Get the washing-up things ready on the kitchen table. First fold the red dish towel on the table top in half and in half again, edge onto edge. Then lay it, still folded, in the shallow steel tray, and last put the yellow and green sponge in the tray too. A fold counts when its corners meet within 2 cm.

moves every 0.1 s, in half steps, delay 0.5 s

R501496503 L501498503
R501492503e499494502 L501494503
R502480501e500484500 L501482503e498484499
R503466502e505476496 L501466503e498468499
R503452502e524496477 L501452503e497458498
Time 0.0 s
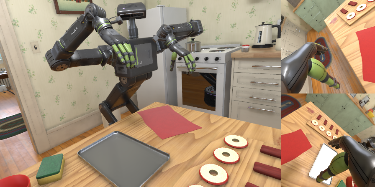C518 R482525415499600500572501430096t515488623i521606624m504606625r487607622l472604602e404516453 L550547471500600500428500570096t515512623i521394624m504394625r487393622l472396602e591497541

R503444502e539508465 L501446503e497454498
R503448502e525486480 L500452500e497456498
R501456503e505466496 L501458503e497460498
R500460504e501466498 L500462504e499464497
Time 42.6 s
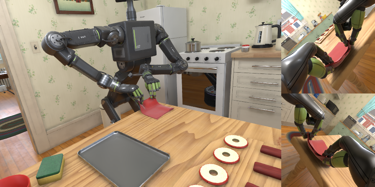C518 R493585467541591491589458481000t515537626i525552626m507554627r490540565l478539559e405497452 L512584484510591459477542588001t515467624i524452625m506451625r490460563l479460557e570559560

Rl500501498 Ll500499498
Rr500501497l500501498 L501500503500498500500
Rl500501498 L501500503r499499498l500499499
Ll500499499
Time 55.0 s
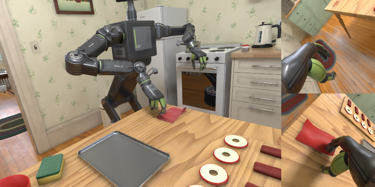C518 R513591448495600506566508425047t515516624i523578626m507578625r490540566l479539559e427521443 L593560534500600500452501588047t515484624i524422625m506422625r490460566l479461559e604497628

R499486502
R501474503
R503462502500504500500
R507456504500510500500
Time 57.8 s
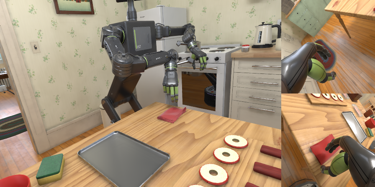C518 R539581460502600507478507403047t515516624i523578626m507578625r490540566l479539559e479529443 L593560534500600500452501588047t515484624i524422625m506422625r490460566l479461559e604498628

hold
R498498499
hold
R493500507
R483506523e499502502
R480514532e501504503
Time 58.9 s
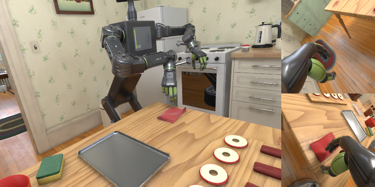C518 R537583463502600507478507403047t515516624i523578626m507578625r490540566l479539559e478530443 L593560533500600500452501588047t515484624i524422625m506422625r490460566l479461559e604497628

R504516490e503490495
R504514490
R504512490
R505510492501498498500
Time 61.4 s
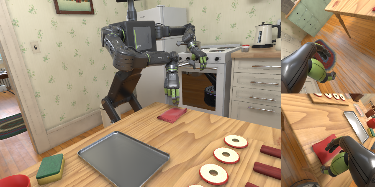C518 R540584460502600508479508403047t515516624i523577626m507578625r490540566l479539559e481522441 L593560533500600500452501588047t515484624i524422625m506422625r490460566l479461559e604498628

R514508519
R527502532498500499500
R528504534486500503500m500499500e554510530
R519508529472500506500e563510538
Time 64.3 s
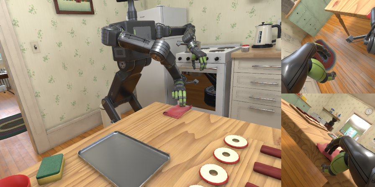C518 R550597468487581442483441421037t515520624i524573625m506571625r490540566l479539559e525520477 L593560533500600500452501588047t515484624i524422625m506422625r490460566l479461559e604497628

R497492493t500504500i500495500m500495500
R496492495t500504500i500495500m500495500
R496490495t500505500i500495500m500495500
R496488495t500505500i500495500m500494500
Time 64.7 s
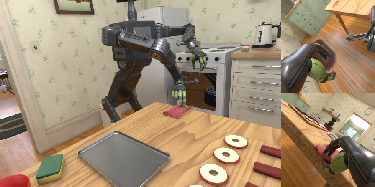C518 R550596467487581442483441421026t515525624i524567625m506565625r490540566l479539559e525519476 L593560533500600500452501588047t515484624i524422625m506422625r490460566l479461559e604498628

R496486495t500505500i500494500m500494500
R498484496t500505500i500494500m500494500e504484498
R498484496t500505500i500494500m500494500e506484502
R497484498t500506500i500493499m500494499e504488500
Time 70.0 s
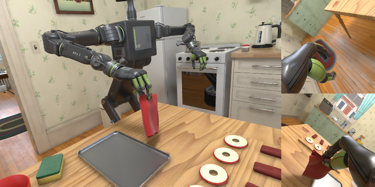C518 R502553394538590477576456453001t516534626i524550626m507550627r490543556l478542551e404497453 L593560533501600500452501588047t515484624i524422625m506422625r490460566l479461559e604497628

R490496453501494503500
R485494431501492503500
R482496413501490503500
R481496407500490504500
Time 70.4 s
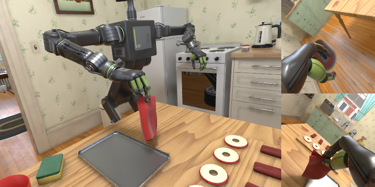C518 R500553387538590478578456456001t516534626i524550626m507550627r490543556l478542551e407496451 L593560533501600500452501588047t515484624i524422625m506422625r490460566l479461559e604497628

R482498413500490504500
R484502428499492502500e574548469
R486506444499494502500e573560475
R484518452e586554477
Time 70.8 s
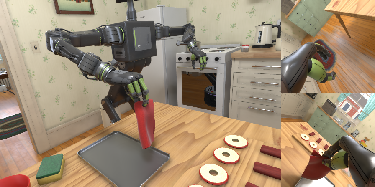C518 R498553376538591481581458459001t516534626i524550626m507550627r490543556l478542551e413496446 L593559533501600500452501588047t515484624i524422625m506422625r490460566l479461559e604498628

R492530469500498500500e587542482
R498544489498500496500e562540492
R489558510496500495500e507544507
R476562527497502493500e458544518
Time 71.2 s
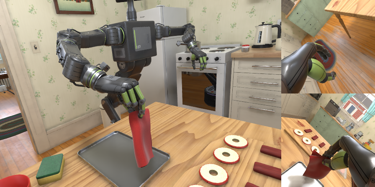C518 R495553358537592485585460466001t516534626i524550626m507550627r490543556l478542551e428500438 L593560533501600500452500588047t515484624i524422625m506422625r490460566l479461559e604498628

R464566541e432544525
R460564548e430538531
R462564549e441536533
R467560548501500503500e451534533
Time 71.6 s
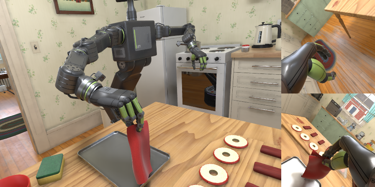C518 R493560351538591486586459468001t516534626i524550626m507550627r490543556l478542551e445511435 L593560533500600500452500588047t515484624i524422625m506422625r490460566l479461559e604497628

R469552544503500507500e460526529
R471540541505500510500e464514522
R476530534505500515500e469504518
R483520527505498515500
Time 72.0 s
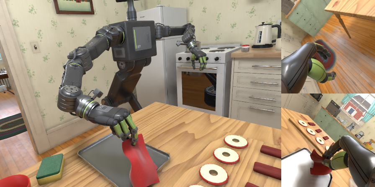C518 R487575358541590485584457468001t516534626i524550626m507550627r490543556l478542551e433519440 L593559533501600500452501588047t515484624i524422625m506422625r490460566l479461559e604497628

R491508513
R498502506
hold
hold
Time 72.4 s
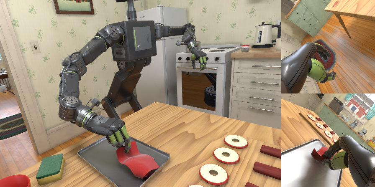C518 R480586368536592486586461467001t516534626i524550626m507550627r490543556l478542551e423525447 L593559533501600500452501588047t515484624i524422625m506422625r490460566l479461559e604497628

hold
hold
R501496503
R502496504
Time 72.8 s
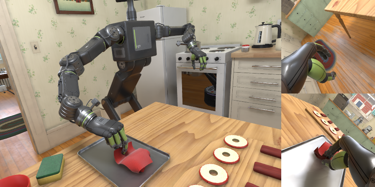C518 R477590371531594488588467467001t516534626i524550626m507550627r490543556l478542551e420524448 L593560533501600500452500588047t515484624i524422625m506422625r490460566l479461559e604497628

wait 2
R504474493499502494500
R510448485495502490500e494498501
R517424477494500487500
R523414475494500487500
R530408464495502490500
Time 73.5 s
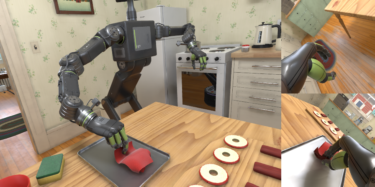C518 R477589371531595488588467467001t516534626i524550626m507550627r490543556l478542551e420524448 L593560533501600500452500588047t515484624i524422625m506422625r490460566l479461559e604497628

R533414464497500493500
R530422467
R523430475499500497500
R516442482
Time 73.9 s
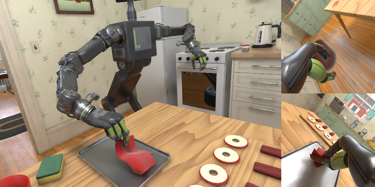C518 R480578367538592486585460467001t516534626i524550626m507550627r490543556l478542551e420524448 L593560533501600500452500588047t515484624i524422625m506422625r490460566l479461559e604498628

R512454489
R508472495
hold
hold
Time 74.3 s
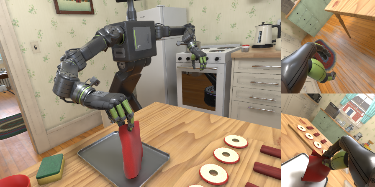C518 R487561359541590484584456468001t516534626i524550626m507550627r490543556l478542551e425520443 L593560533501600500452500588047t515484624i524422625m506422625r490460566l479461559e604498628

hold
hold
hold
hold
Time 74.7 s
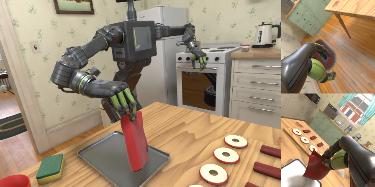C518 R489553357542589484583455468001t516534626i524550626m507550627r490543556l478542551e428517441 L593560533501600500452500588047t515484624i524422625m506422625r490460566l479461559e604498628

hold
hold
hold
hold
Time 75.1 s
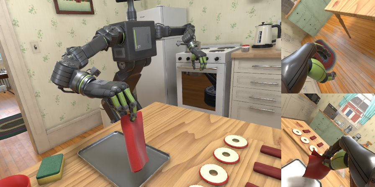C518 R489553357542589484583455468001t516534626i524550626m507550627r490543556l478542551e428517441 L593560533501600500452500588047t515484624i524422625m506422625r490460566l479461559e604498628

hold
hold
hold
hold
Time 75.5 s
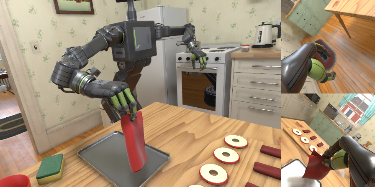C518 R489553357542589484583455468001t516534626i524550626m507550627r490543556l478542551e428517441 L593560533501600500452500588047t515484624i524422625m506422625r490460566l479461559e604498628

hold
hold
R519498489500508500500
R541498474500516500500
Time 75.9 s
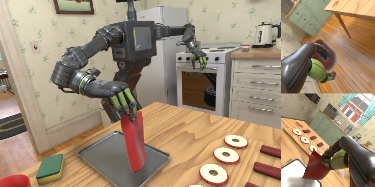C518 R489553357542589484583455468001t516534626i524550626m507550627r490543556l478542551e428517441 L593560533501600500452500588047t515484624i524422625m506422625r490460566l479461559e604498628

R557498463498522499500
R559502459498524499500
R550510466500520500500
R535518475499516502500
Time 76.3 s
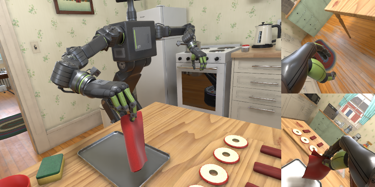C518 R489553356542589483583455467001t516534626i524550626m507550627r490543556l478542551e428517441 L593560533501600500452500588047t515484624i524422625m506422625r490460566l479461559e604498628

R519526486
R509528494
R504518498498500499500
R502504501
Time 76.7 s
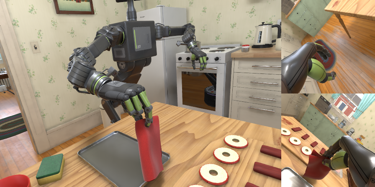C518 R501555348539589477577455455001t516534626i524550626m507550627r490543556l478542551e437518438 L593560533501600500452500588047t515484624i524422625m506422625r490460566l479461559e604498628

hold
hold
hold
hold
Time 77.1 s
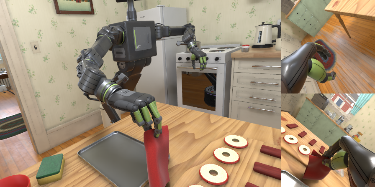C518 R505561344537589475575455451001t516534626i524550626m507550627r490543556l478542551e445520437 L593560533501600500452500588047t515484624i524422625m506422625r490460566l479461559e604498628

hold
hold
hold
hold
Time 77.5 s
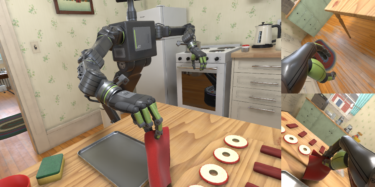C518 R505561344538589475575455451001t516534626i524550626m507550627r490543556l478542551e446521437 L593560533501600500452500588047t515484624i524422625m506422625r490460566l479461559e604498628

hold
hold
R485498516e462498507
R469498530501500498500
R461500539501498498500
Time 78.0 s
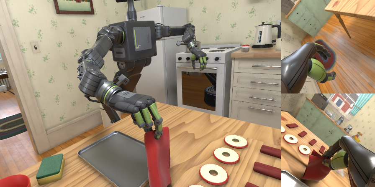C518 R505561344538589475575455451001t516534626i524550626m507550627r490543556l478542551e446521437 L593560533501600500452500588047t515484624i524422625m506422625r490460566l479461559e604498628

R463502540501496498500
R462506537500492500500
R461512539500490500500
R460522541499488497500
R459532542496488495500
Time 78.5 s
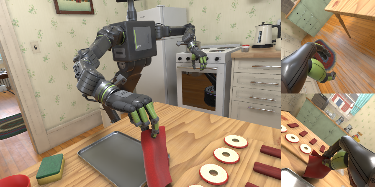C518 R502561347538589475574455451001t516534626i524550626m507550627r490543556l478542551e439520439 L593560533500600500452500588047t515484624i524422625m506422625r490460566l479461559e604498628

R457542541498488496500
R458550540501486498500
R463556536502488501500
R467562533502490504500
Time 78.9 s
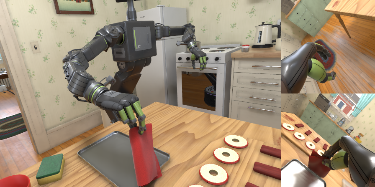C518 R494563355539589477576454454001t516534626i524550626m507550627r490543556l478542551e426521443 L593560533501600500452500588047t515484624i524422625m506422625r490460566l479461559e604498628

R471558531504490509500
R476552527505492515500
R479540525506494516500
R483530520506494516500
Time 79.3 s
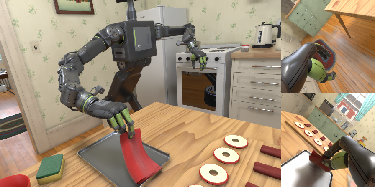C518 R485572364543588480579452462000t516534626i524550626m507550627r490543556l478542551e420524448 L593560533500600500452500588047t515484624i524422625m506422625r490460566l479461559e604498628

R490514512
R497502505501498506500
hold
R502496501500500500500
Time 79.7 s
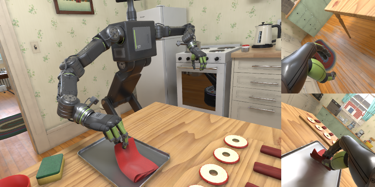C518 R478585370539591485584458467001t516534626i524550626m507550627r490543556l478542551e419528451 L593560533501600500452500588047t515484624i524422625m506422625r490460566l479461559e604498628

hold
Rt500520494m499491495
Rt500510496i500501500m500501497r500499502l500499501
Rt499493498i502519502m500518499r500499504l501499503
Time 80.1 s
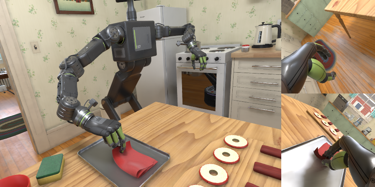C518 R475589373532594488588466468001t516534626i524550626m507550627r490543556l478542551e419528450 L593560533501600500452501588047t515484624i524422625m506422625r490460566l479461559e604498628

Rt499482499i501524501m500523499r500498508l501498508
Rt499479500i500524499m499523500r500499505l501499505
Rt499487500i499514498r500500502
Rr500500502l500500502
Rt500499500
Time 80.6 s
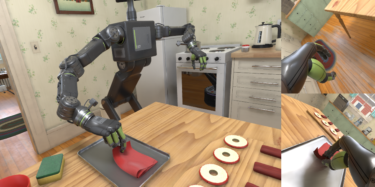C518 R476589373532594489588466468001t516534626i524550626m507550627r490542557l478542551e419528450 L593560533501600500452500588047t515484624i524422625m506422625r490460566l479461559e604498628

Rr500500502
Rr500499501
hold
R501496503501500506500l500499501
